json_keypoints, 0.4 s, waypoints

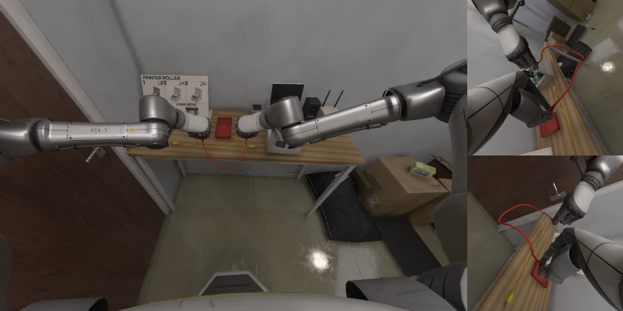R 632 -83 1082, 53 -8 -85, 14 99 0, 0, tips 17 39 134, 19 60 136, 7 48 68, -11 46 60. L 636 98 1082, 50 5 -87, -10 100 0, 0, tips 17 -39 134, 18 -60 136, 7 -49 68, -11 -47 60. Base. Head -3 48. Camera 133 -4 1521, 67 -3 -75, -5 -100 0
{"right": {"points": [568.6, -74.0, 1183.1, 630.3, -93.2, 1081.5, 633.2, -73.4, 1081.5], "thumb": [16.7, 39.2, 133.9], "index": [19.0, 60.5, 135.8], "middle": [6.9, 48.4, 67.7], "ring": [-11.0, 46.4, 60.2]}, "left": {"points": [576.1, 92.9, 1185.4, 634.9, 108.3, 1081.5, 636.8, 88.4, 1081.5], "thumb": [16.7, -39.3, 134.1], "index": [17.6, -60.1, 135.8], "middle": [7.1, -49.3, 67.9], "ring": [-10.8, -47.2, 60.4]}, "base": [0.0, 0.0, 0.000], "head": [-0.052, 0.838]}

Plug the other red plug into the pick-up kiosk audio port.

{"right": {"points": [568.6, -74.3, 1183.4, 630.4, -93.4, 1081.8, 633.2, -73.6, 1081.8], "thumb": [19.7, 54.2, 128.9], "index": [20.3, 45.0, 129.7], "middle": [6.8, 47.9, 68.0], "ring": [-10.9, 45.8, 60.4]}, "left": {"points": [576.0, 92.7, 1185.8, 634.8, 108.3, 1081.8, 636.7, 88.0, 1081.9], "thumb": [16.6, -48.1, 131.4], "index": [18.5, -51.9, 133.2], "middle": [7.0, -48.8, 67.3], "ring": [-10.8, -47.1, 60.4]}, "base": [70.1, -0.2, -0.012]}
